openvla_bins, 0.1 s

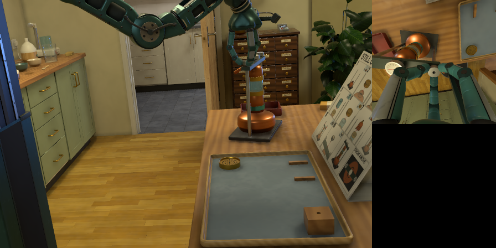R 184 -195 1299, 9 95 30, -74 26 -62, 21, tips 0 -19 152, 16 9 153, -15 9 153. Base. Camera 484, -9 -95 -30

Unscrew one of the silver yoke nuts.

128 128 128 125 104 120 10 128 128 128 128 128 128 128 128 128 128 128 128
